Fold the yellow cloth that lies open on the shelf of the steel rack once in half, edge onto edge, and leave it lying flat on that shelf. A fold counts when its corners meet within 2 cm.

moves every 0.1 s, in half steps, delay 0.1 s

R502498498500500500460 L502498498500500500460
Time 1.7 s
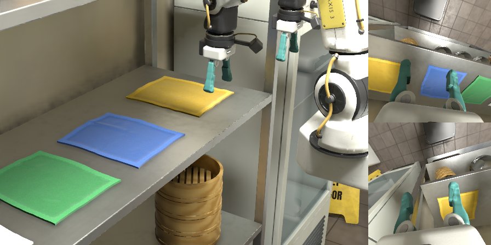C525 R564634636500600500447500415072e618542595 L515634581500600500446500416072e561544530

R496512499502504502500 L501504510500496500500
R487532504503508504500 L496512530502492502500
R472550515507512507500 L491524553501486504500
R453558524509516509500 L485530571503480506500
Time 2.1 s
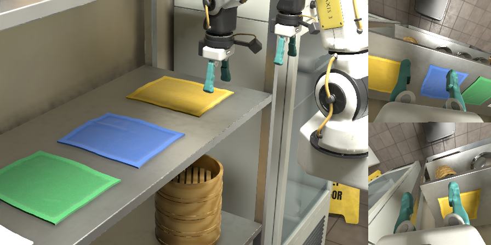C525 R562638636498600501444500417064e616542596 L514635585499600500449500414070e560545532

R435554532511520511500 L484536581503478506500
R422538538511522511500 L483538585505478507500
R416524542511522511500 L485540583505478507500
R414516541511522511500 L486538581505476509500
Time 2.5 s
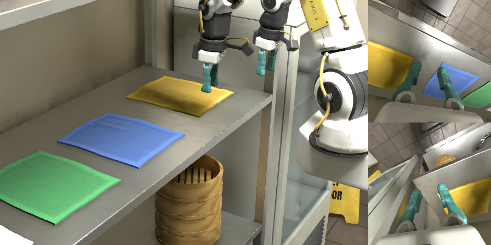C525 R549647643493599508433501426032e602545601 L511643601496600501463499407032e553550543

R416522542513522512500 L486544577503476508500
R420532542512522514500 L485552571503478508500
R439540535509516511500 L487556551503482506500
R465544522 L491552525
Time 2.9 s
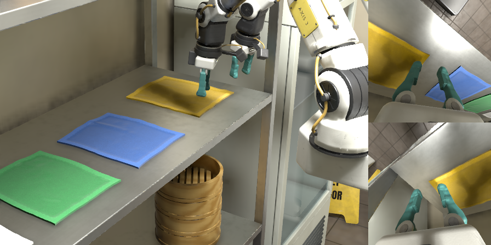C525 R534652650488598515424501435032e589551605 L508651614491600501476499403032e549560556

R487532508 L497536506
R498514500 L500516498
hold
L501498496
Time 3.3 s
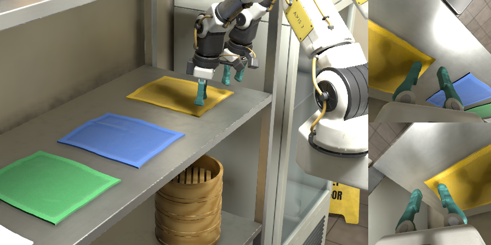C525 R530659653486598517422500438032e583555608 L507659618490599502480499402032e548564561

hold
hold
hold
L501496496
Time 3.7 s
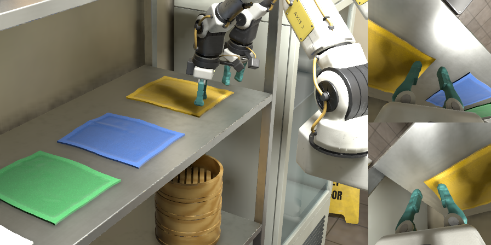C525 R529659653486597517422500438032e583555608 L506659618489599502480500402032e548565561

R502496496
hold
L502498496
hold
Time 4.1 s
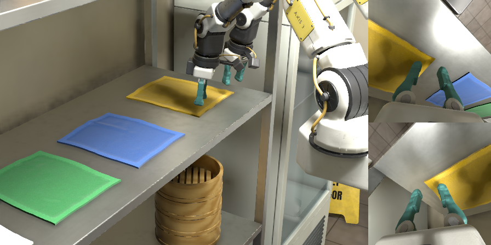C525 R530658653486597517422500438032e583555608 L506658618489599502480500402032e548564561

hold
R500502498 L500502498
R498516502 L500516500
R496532503500502500500 L500532500
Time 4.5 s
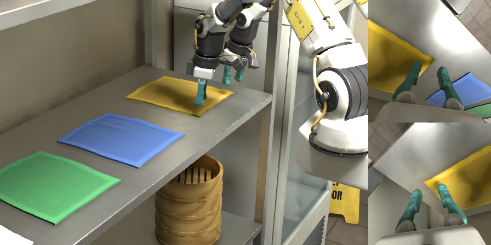C525 R530659653486597517422500438032e583555608 L506659618489599502480500402032e548564561

R493540505 L498542502502500498500
R493538505 L498540502
R498524502 L498526500
R502510500 L502512498
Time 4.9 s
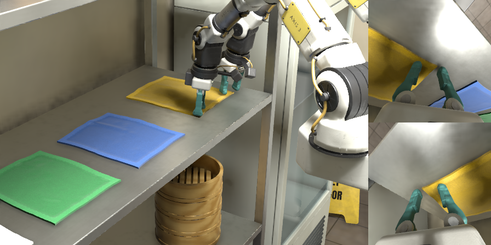C525 R528667655486598517421500438032e578559610 L506667618490600502480500402032e546568563

R502502498 L502504496
R502502498 L502504496
hold
R500502500
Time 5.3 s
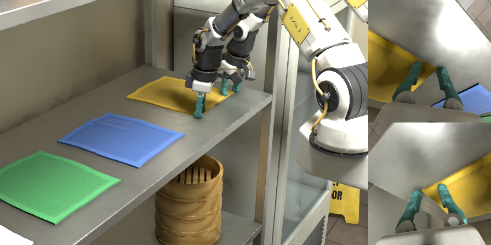C525 R528667655486597517421500438032e578560611 L506668618490599503480501402032e546569564

L500504498
R500504498
hold
hold
